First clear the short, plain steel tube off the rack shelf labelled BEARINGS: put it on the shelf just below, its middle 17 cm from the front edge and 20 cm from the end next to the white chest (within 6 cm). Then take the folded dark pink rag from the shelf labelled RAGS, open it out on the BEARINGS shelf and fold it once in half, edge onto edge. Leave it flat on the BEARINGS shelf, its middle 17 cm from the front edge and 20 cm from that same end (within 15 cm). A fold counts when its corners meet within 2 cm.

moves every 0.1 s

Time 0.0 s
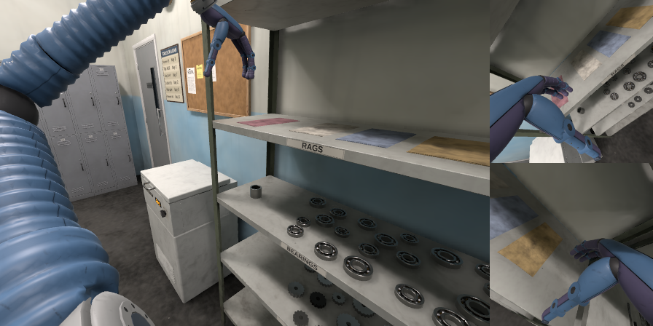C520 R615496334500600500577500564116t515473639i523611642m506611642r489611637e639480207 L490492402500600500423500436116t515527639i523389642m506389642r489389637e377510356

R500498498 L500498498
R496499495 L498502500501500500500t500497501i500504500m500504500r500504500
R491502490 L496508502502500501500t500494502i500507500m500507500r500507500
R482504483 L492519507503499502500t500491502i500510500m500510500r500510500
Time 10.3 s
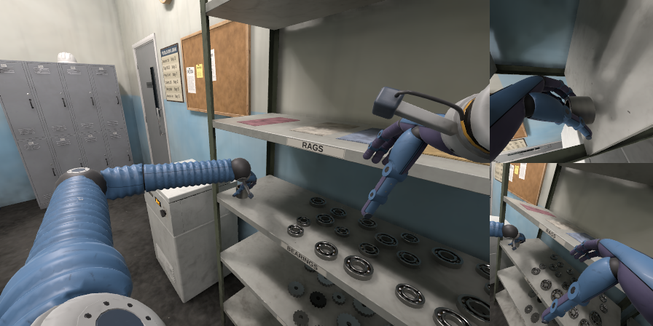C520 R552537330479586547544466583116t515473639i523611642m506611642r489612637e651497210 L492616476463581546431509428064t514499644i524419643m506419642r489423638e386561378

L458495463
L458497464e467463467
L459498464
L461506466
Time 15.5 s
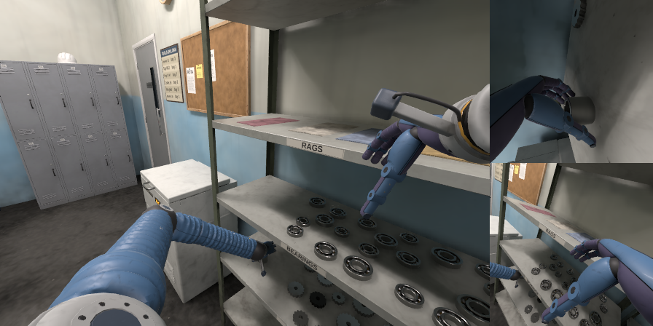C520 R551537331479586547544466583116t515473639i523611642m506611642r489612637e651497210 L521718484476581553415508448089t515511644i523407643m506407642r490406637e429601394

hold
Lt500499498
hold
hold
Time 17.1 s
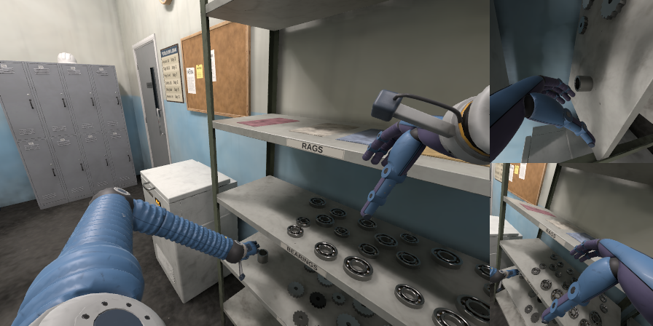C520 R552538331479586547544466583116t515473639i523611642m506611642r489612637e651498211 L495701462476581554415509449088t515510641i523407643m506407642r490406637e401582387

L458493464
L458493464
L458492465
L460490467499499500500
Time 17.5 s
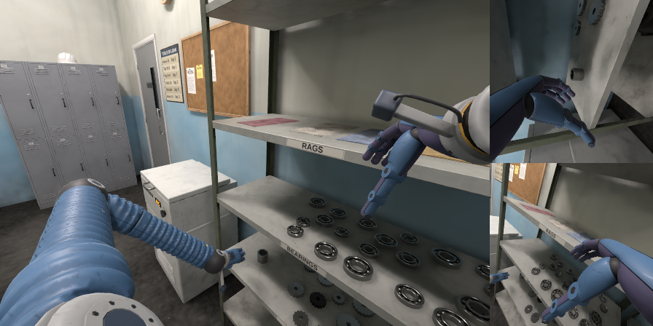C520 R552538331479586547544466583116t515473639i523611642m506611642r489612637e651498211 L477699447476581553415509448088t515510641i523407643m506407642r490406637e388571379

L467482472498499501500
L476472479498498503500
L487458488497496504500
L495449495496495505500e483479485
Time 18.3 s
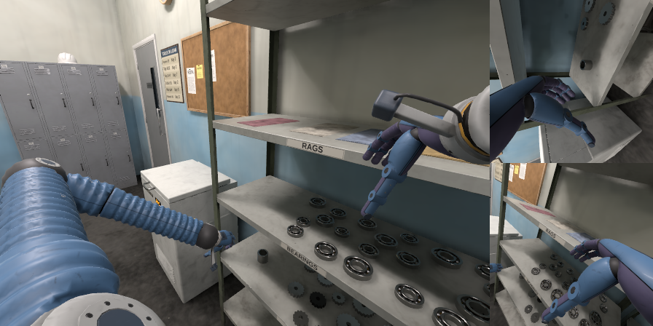C520 R552537331479586547544466583116t515473639i523611642m506611642r489612637e651498211 L467667439463582544420495440088t515510641i523407643m506407642r490406637e373552367

L500486500
hold
L500498499
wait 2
Lt500502500i499497500m500507498r500502500
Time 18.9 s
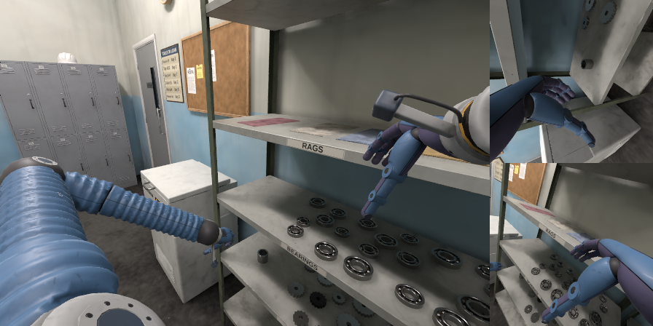C520 R552538331479586547544466583116t515473639i523611642m506611642r489612637e651498211 L467665440462582543420494440088t515510641i523407643m506407642r490406637e372551366

Lt500507500i497491500m499530488r499519497
Lt500513499i494486500m500551464r500549476
Lt501513498i494487500m501545450r501556449
Lt500510497i496492499m502523455r502536447
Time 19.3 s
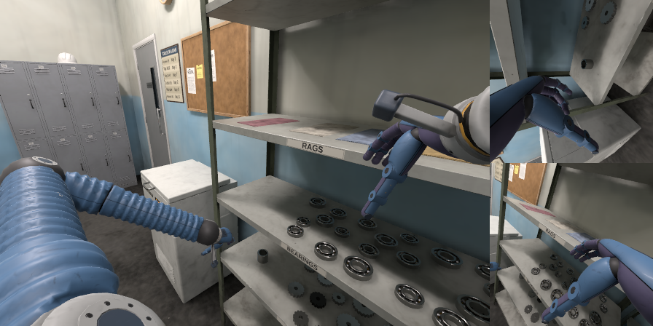C520 R552538331479586547544466583116t515473639i523611642m506611642r489612637e651498211 L467665440462582543420494440081t515519641i518394643m505453615r489447621e372551366

Lr501511467
Lr501502488
Lr501500493
Lr501499494
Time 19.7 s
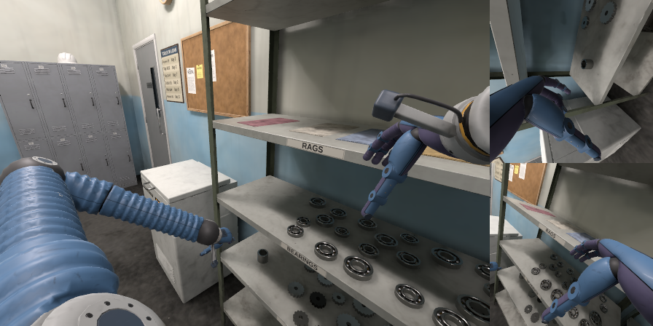C520 R552538331479586547544466583116t515473639i523611642m506611642r489612637e651498211 L467665440462582543420494440085t515527639i515389642m506466581r491470574e372551366

Ri499500500m500492500r500498500 Lr500499496
Ri496500500m499462493r499475500
Ri494500500m499436470r500439483
Ri494500500m501440445r501431452
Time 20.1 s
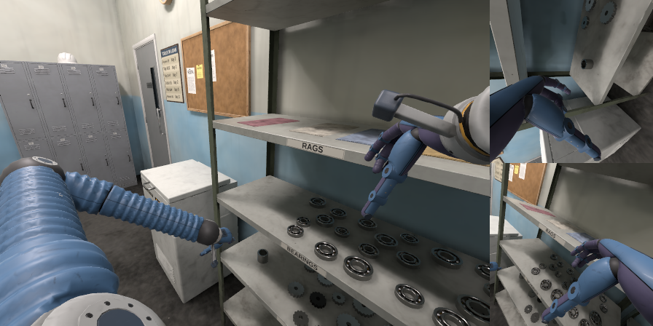C520 R552538331479586547544466583101t515473639i519611642m505567631r489577635e651498211 L467665440462582543420494440084t515527639i515389642m506466581r491469571e372551366

Ri496500500m501467452r502454439
Rm501491474r502484456
Rm501498491
Rm500500497
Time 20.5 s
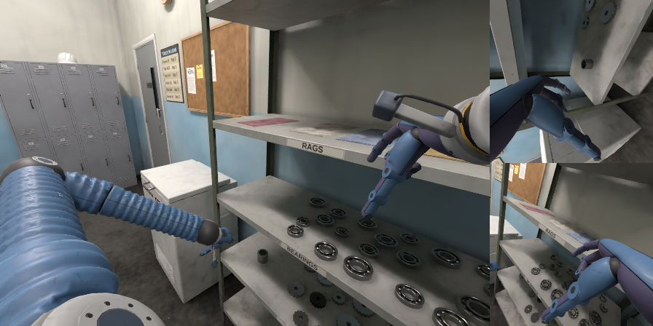C520 R552538331479586547544466583085t515473639i515611642m506534582r491531572e651498211 L467665440462582543420494440084t515527639i515389642m506466581r491469571e372551366

R500498498 L500497499
R499493498e506513513 L500492499e504491503
R499484498e511521521 L500484499e506478505
R500477498e511518523 L500477499e507471505
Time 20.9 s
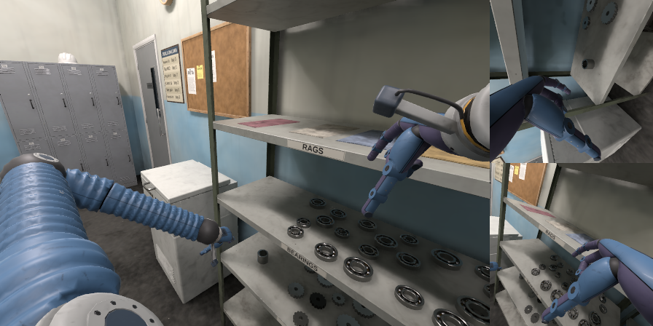C520 R552536331480586547544466583085t515473639i515611642m506534581r491531571e654504214 L467664440462582543420494440084t515527639i515389642m506466581r491469571e374548367

R500475498e508510521 L500474498e506470505
R499478498e506507519 L500477498e507472505
R499484498e505507517 L499483498e507477506
Re504510515 Le507487507
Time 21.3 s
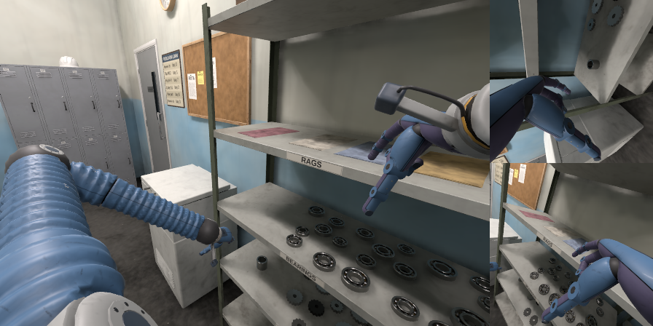C519 R553536332480586547544466583085t515473639i515611642m506534581r491531571e658516221 L468664440462582543420494440084t515527639i515389642m506466581r491469571e377544369

R500498499 L500497499
hold
hold
hold
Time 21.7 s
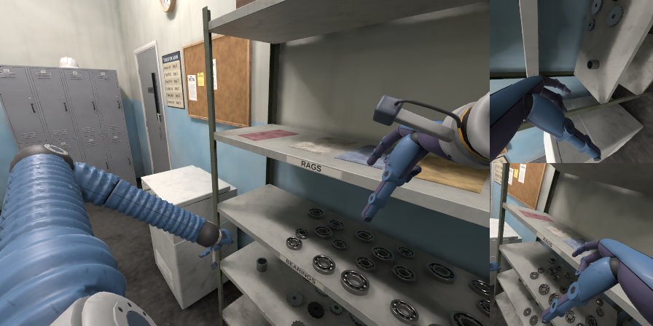C519 R553538332479586546544466583085t515473639i515611642m506534581r491531571e658519223 L468666440462582543420494440084t515527639i515389642m506466581r491469571e377545370

R496497504t500502501i500498500 L501488498t500495502i500503500
R492497513501500500500t500505502i500495500 L502480498499500499500t500492502i500506500
R486496525t500508502i500492500 L503467498498501499500t500489502i500509500
R481496536501500500500t500509502i500491500 L504457497498502499500t500489502i500510500
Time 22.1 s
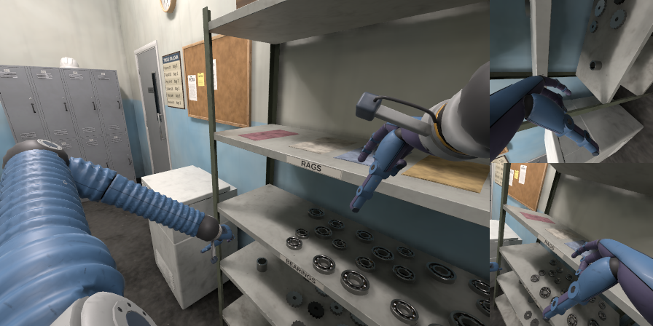C519 R550537338479586547544465583076t515478641i515605642m506534581r491531571e655518229 L469658440462582542420494441074t515520641i515396642m506466581r491469571e376540368

R477495542t500510501i500490500 L505448497498502498500t500491503i500510500
R476495544502500500500t500507502i500490500 L505446496498502498500t500491500i500510500
R476495545t500510500i500490500 L506444495498502498500t500494499i500506500
R476495545502500500500i500490500 L506444495497502498500t500498498i500501500
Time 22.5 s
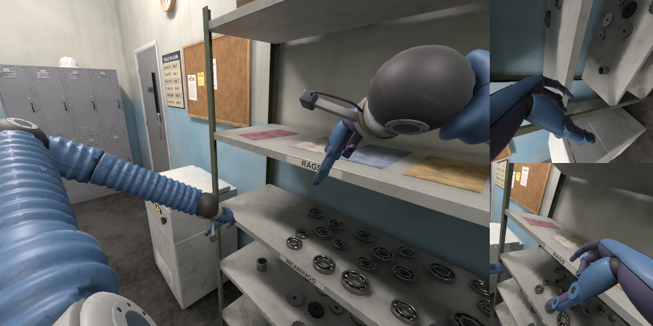C519 R540536358479585548544465582058t515490643i515592642m506534581r491531571e645516246 L472637439466585541418494443054t515506643i515409642m506466581r491469571e374526360

R477495543t500505499i500489500 L506444496497502499500t500496500i500507500m500500498r500500499
R502499499500500500500t500505500i500489500 L500505499501500500500t500503499i500502500m501500500r500499500
R501499502t500508498i500489500 L496529500t500499497i500501500r500500501
R499500503t500508500i500490500 L498518501t500497500i500505500r501500500
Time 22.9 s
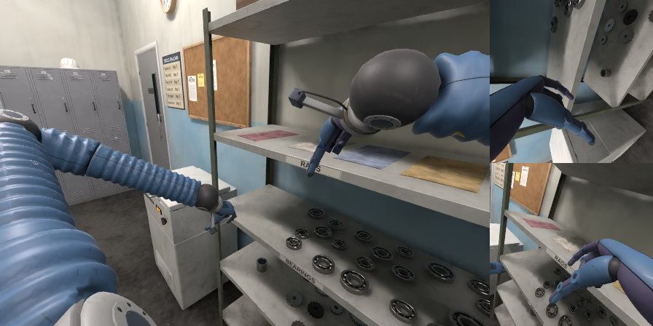C519 R539536362480586548544465582043t515497642i515577642m506534581r491531571e643516250 L472633439467585541417494444055t515508643i515411642m507466580r491468571e373524360

Rt500507501i500495500 Lt500484503i500517499m500500496r500500496
R500498498t500508501i500495500 L501498498t500475505i501526496
Rt500510501 Lt500505498i500492501m499500501r500500501
Rt499502500i500499500 L500499499
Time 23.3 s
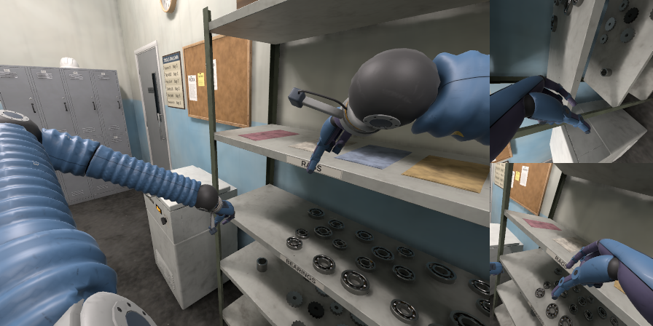C519 R539536362480586548545465582032t516505644i515570642m506535581r491531571e643516250 L472632439467585541417495444026t515490646i516433640m507465577r491468567e373524359

R500498498t499503501i500495499m501499498r500501498 Lr500500503
Rt499503501m501500496r500500496
Rt499504500i500501500m500499500r500501500 L500498498
Ri500503501r500500502
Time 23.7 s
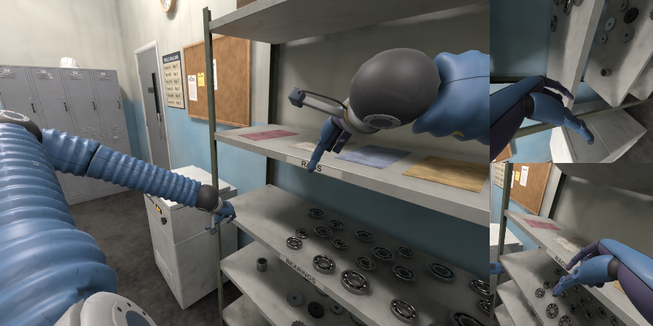C519 R539536361480586548545465582026t516510645i515566642m506535580r491531568e643516250 L472633439467585541417495444052t515506642i515412643m506466580r491468571e373524359

Rt499503500m500499501e497493500
Rt499502500i500498499e495480493
Rt499504501i500496499m500499497r500500497e492470488
Rt499503500i500501500m500499500r500500499e490467487 L500497497500499500500
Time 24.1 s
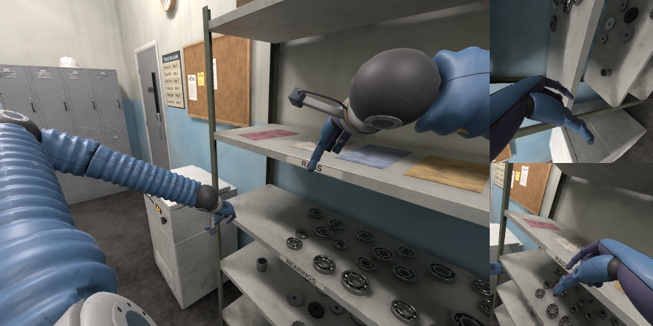C519 R539536361480586548545465582026t516510644i515567642m506535580r491532571e642509245 L472633438467585541417495444053t515506642i515412643m506466580r491468571e373524358

Ri500499500e488467488
Rt499503500i500498500m501499498r500500499e486467489
Rm501500496r500501497e485469490
Rt499502500i500503501m500499501r500500501e484470490
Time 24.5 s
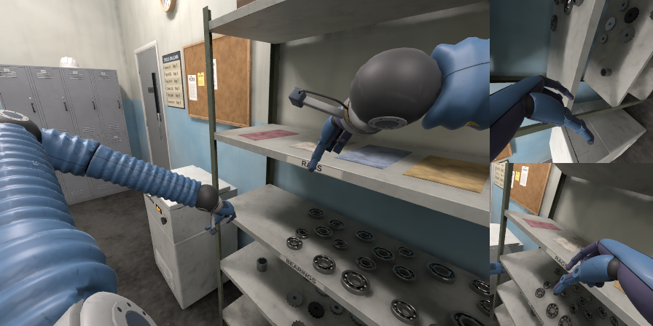C519 R539536361480585548545465582023t516512644i515565642m506536579r491532568e637494239 L472632438467585541418495444053t515506642i515412643m506466580r491468571e373524359

Rm500499501e488480495
hold
Ri500501500m500498501r500500501
hold
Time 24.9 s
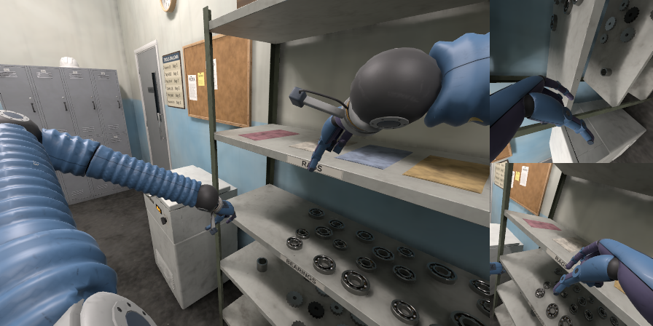C519 R539536361480586548545465582025t516513644i515568642m506536580r491532570e635489236 L472633438467585540418495444053t515506642i515412643m506466580r491468571e374524359

hold
hold
R495498505 L500490498500501500500
R490498515501500500500 L502480498499501500500
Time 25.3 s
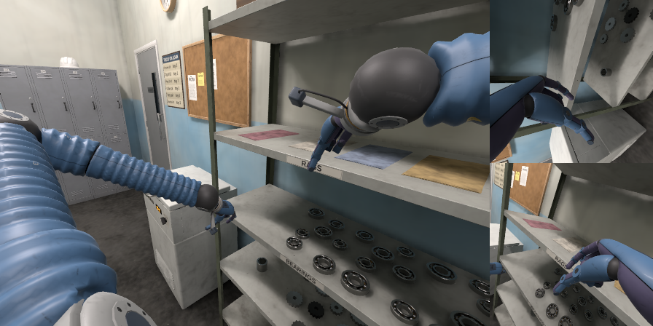C519 R538536362480585548545465582025t516513644i515569642m506535580r491532570e634489237 L472631438467585541417494444053t515506642i515412643m506466580r491468571e373523359

R484498526 L503467498498501499500
R480498532502500499500 L504457497498502499500
R482498528e476500530 L505449496498503498500
R488497519e482500521 L506445495497503498500
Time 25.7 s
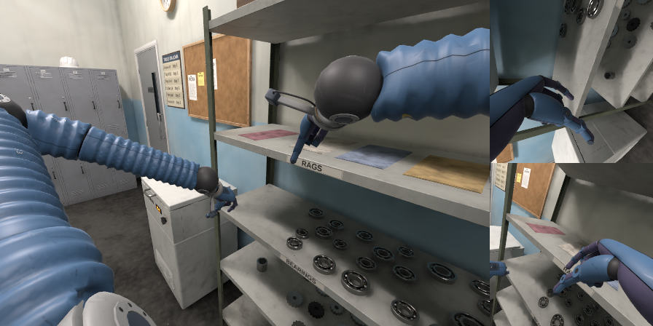C519 R532536373480585549544463582025t516513644i515569642m506535580r491532570e626489248 L474618437468586539416494446053t515506642i515412643m506466580r491468571e374512352

R495497508 L506442495495503497500
L506442496494504496500e504468480
L506443497492505494500e499478481
L504444497491506493500e492494484
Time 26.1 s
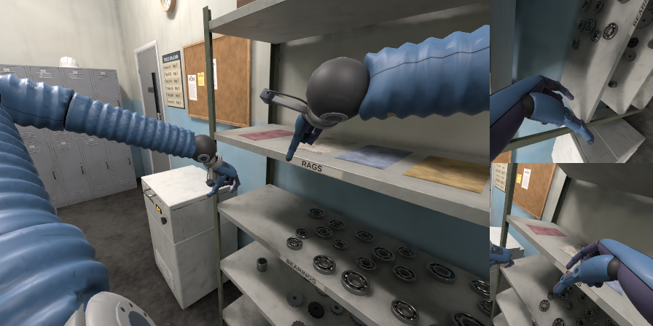C519 R530535377480585549544463582025t516513644i515569642m506535580r491532570e624489250 L477592436476591533412494452053t515506642i515412643m506466580r491468571e375498343

R498499499 L503445498490506493500e486512492
L503444499490506493500
L504444499490506493500
L505445498491506494500
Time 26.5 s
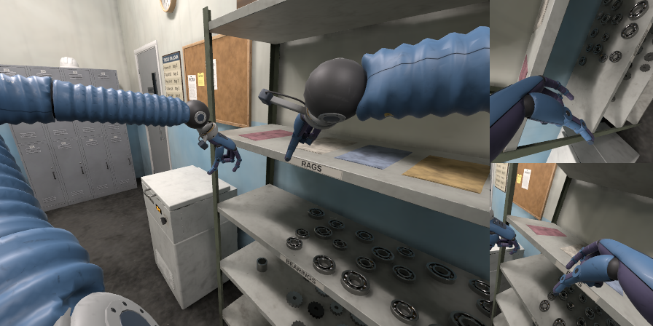C519 R529535378480585549544463582025t516513644i515569642m506535580r491532570e624489251 L479569436488597521408498461053t515506642i515412643m506466580r491468571e369505341

R502498497 L506445498493505495500e499517512
L508444500494504496500e505509514
L509446502e510502515
L510449505498501499500e513499516
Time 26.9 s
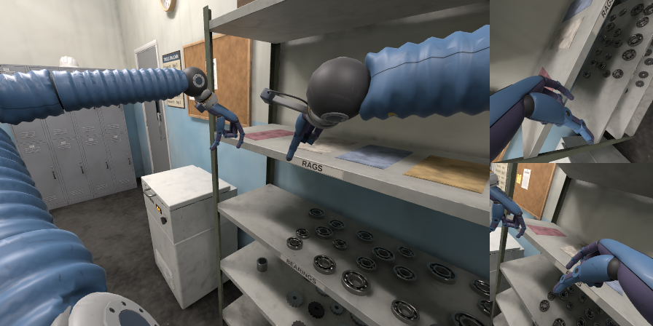C519 R530535377480585549544463582025t516513644i515569642m506535580r491532570e625489250 L483546436495599513406500467053t515506642i515412643m506466580r491468571e370508345

L511457511498503498500e516503522
L513466516496506497500e519510530
L515478520494509496500e522515535
L515488521493510495500e523517535
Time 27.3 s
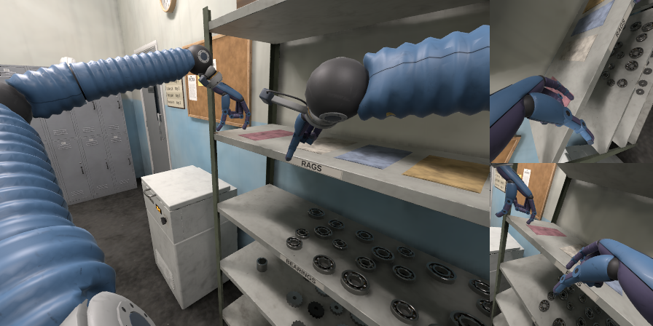C519 R530535378480585549544463582025t516513644i515569642m506535580r491532570e624489251 L489531442500600508403502475053t515506642i515412643m506466580r491468571e378509356

L512494517494508496500
L508495509496506497500
R500497496 L504496502
hold
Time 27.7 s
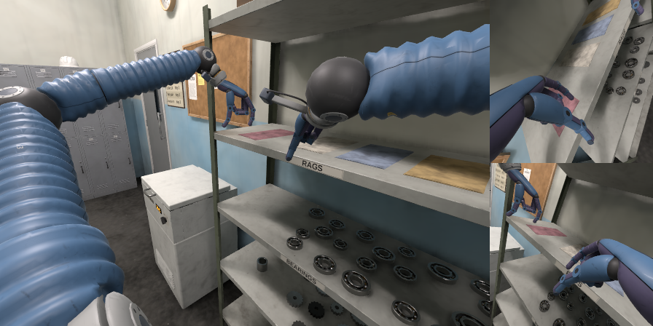C519 R530535377480585549544463582025t516513644i515569642m506535580r491532570e624489249 L493530447505600500401505484053t515506642i515412643m506466580r491468571e384512363

hold
hold
hold
hold
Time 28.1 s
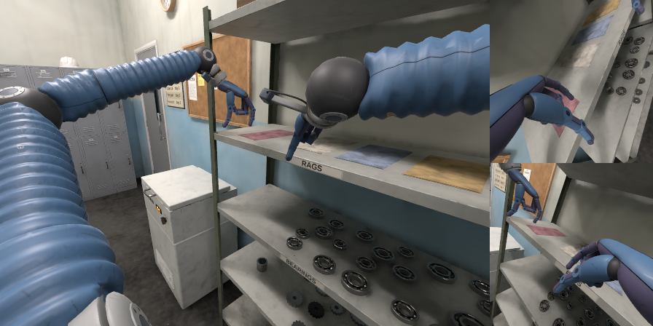C519 R530535377480585549544463582025t516513644i515569642m506535580r491532570e624489250 L493530447505600501401505484053t515506642i515412643m506466580r491468571e384513364

L500498498
hold
hold
R500497496 L500497496
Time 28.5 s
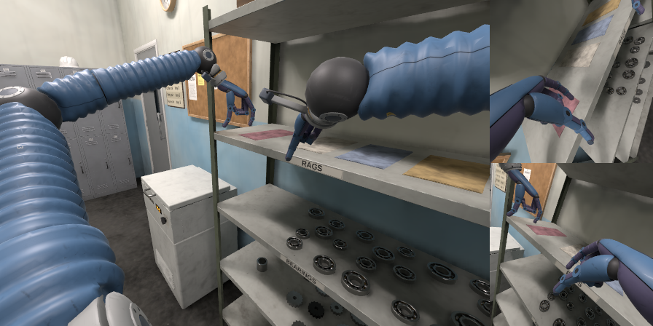C519 R530535377480585549544463582025t516513644i515569642m506535580r491532570e624489250 L493530447505600501401505483053t515506642i515412643m506466580r491468571e384512363

hold
hold
hold
L504499503500502500500
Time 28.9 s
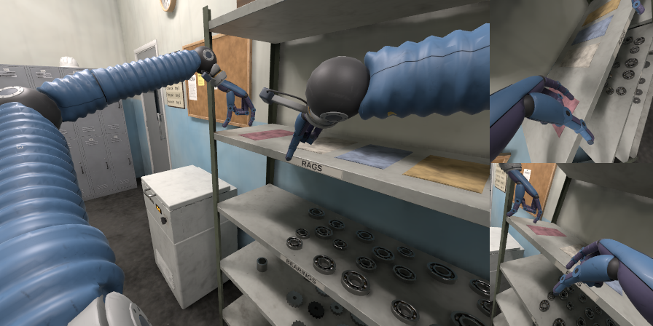C519 R530535377480585549544463582025t516513644i515569642m506535580r491532570e624489250 L493530447505600501401505483053t515506642i515412643m506466580r491468571e384512363

L510501509500505500500e515498512
L517503516500507500500e525489515
L522504521501509501500e532486518
L524504522501510501500e537489521
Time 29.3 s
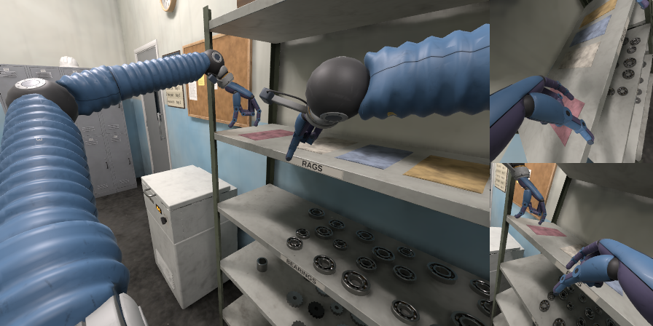C519 R530535377481585549544463582025t516513644i515569642m506535580r491532570e625489250 L498531453504600500400504491053t515506642i515412643m506466580r491468571e394508368

L524504523500511501500e539492521
R499499498 L524504523500511500500e542494522
L524504524501511500500e545493522
L525505525501511501500
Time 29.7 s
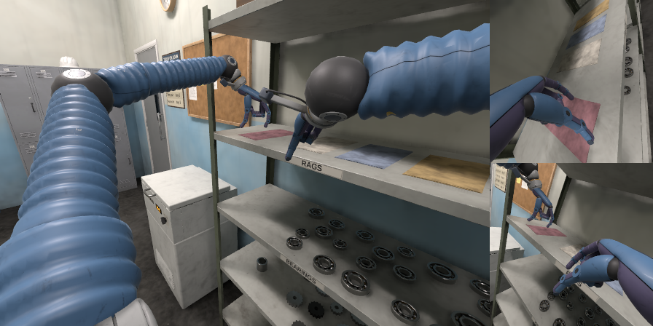C519 R530535377480585549544463582025t516513644i515569642m506535580r491532570e624489250 L510534465503600500401503510053t515506642i515412643m506466580r491468571e411503376

L527505526501512501500
L529506527501512501500
L529508528500512501500
L524510522500510501500
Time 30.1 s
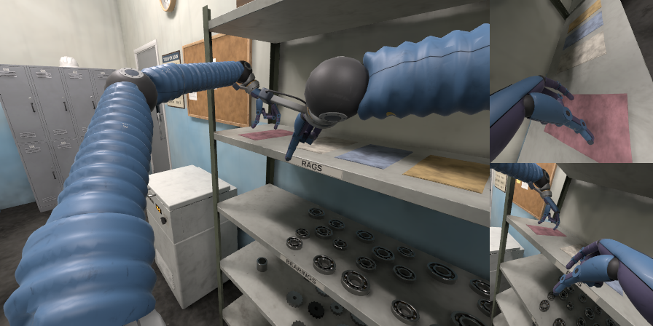C519 R529535377481585549544463582025t516513644i515569642m506535580r491532570e624489250 L520537476501600500403501525053t515506642i515412643m506466580r491468571e435502385

L516513515501508501500e539519518
L507511506e519519513
L500510500e506516510
L498505497e502512506
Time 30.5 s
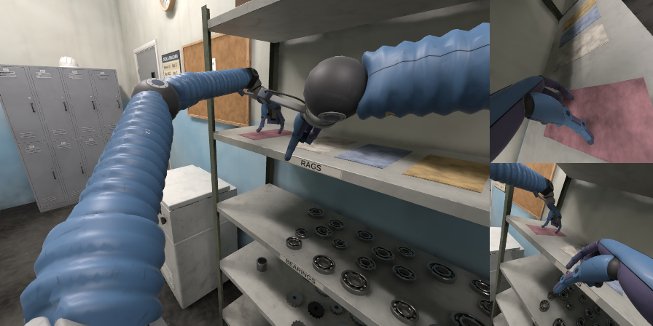C519 R529535377480585549544463582025t516513644i515569642m506535580r491532570e623489249 L526543482500600500406500535053t515506642i515412643m506466580r491468571e442508390

L499502497e504510506
L501502498500500500500t500499500i500502499e505509505
Lt500494502i500506500m500500498r500500498
Lt500491502i500508499m500500496r500500496
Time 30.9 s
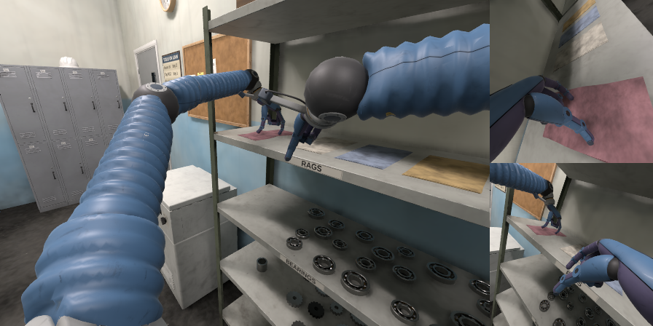C519 R529535377480585550544463581025t516513644i515569642m506535580r491532570e624489250 L526545483501600500406500535052t515507641i515413642m506466580r491468570e442510391

Lt500493502i500506500
Lm501500496r500500496
Lt500495501m501500496r500499496
R500498498 L499501497500499500500r500499498
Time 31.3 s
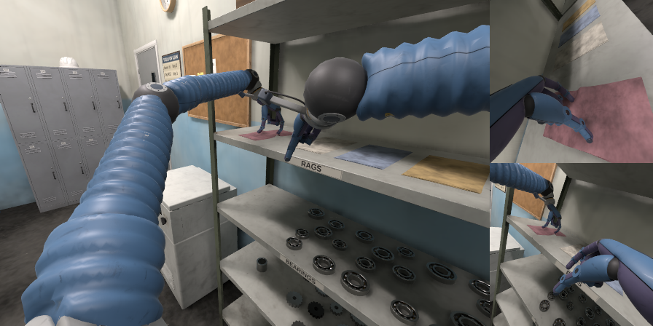C519 R529535377480585549544463582025t516513644i515569642m506535580r491532570e624489250 L526545483500600500406500535047t514504642i515419642m507465574r491468564e442510391

L497502494500497500500t501499501i500497501m500500501r500500502
L495502490500494499500t501503500i500493501m500501504r500501505e483510502
L491502486500490499500t501505499i500491500m500502505r500501506e471514500
R499498498 L489502483500487500500t501504499i500492500m499500505
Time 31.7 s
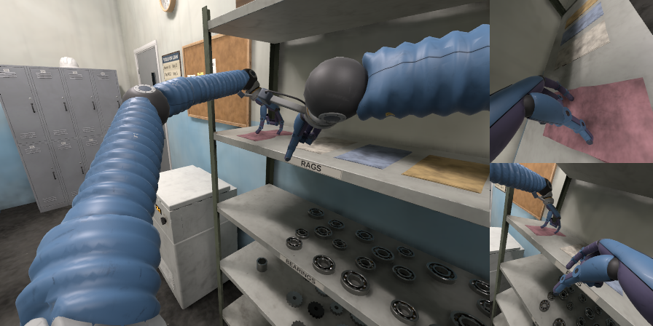C519 R529535377480585549544463582025t516513644i515569642m506535580r491532570e623489250 L524544480501600501404500527052t514507641i514413642m507467577r491469569e433512390

L490502483499486500500t502502500i501494500
L493501486499485500500m500499502
L495501490500484500500t502501500
L497501493500484500500
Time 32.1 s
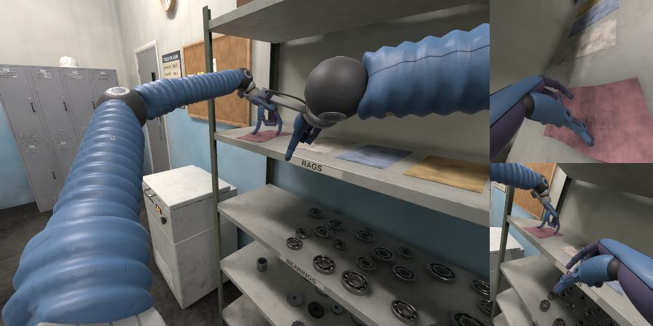C519 R529535377480585549544463582025t516513644i515569642m506535580r491532570e624489250 L521544475501600500400501505057t514509641i515408642m507466580r491469571e422513386

L497501495500484500500t502500500
L496501496500484500500
L496501496500484500500i500500501
L496501495499484500500
